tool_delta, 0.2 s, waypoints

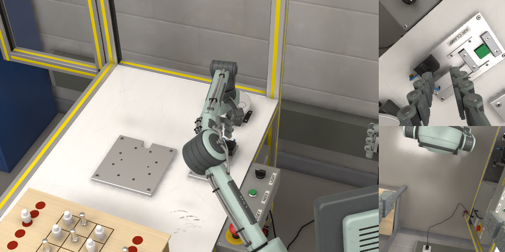R 412 996 936, 0 100 0, -93 0 37, 116. L 48 1296 1349, -1 100 -1, -75 -1 -66, 25. Camera 1398, -3 68 73, 100 4 0

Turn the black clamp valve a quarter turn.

R500500500500500500500 L499489504500500484500
